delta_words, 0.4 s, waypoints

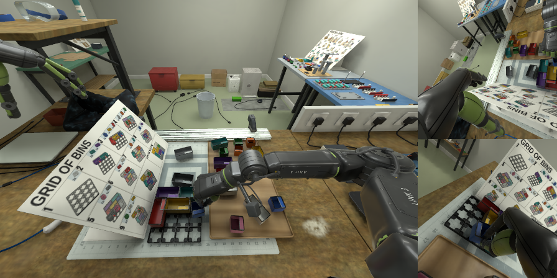R -19 477 184, -16 99 -4, -98 -16 -7, 0, tips 15 39 125, 17 51 125, 7 44 64, -10 42 58, -21 41 52. L -350 155 279, 0 100 0, -69 0 -72, 96, tips 15 12 123, 21 -106 124, 4 -106 125, -13 -107 122, -28 -104 102. Base. Camera 542, 0 69 72, 100 0 0

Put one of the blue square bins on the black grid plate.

R right 6 down 2 away 6 cw 5t501509497i501493498m500500500r500500500l501499501 L near 1 tipaway 0 B500500500
